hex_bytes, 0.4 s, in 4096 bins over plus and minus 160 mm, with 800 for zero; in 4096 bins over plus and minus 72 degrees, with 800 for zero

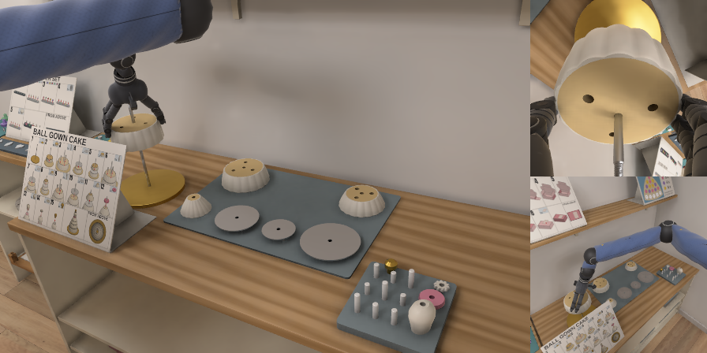R -465 545 1388, -17 91 38, -94 -3 -34, 146, tips 0 -86 178, 15 83 180, -15 82 180. Base. Camera 788, -5 49 87, 100 10 0

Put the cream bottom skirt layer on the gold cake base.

9327F3A97800800800237800800800800800800800800800800800800
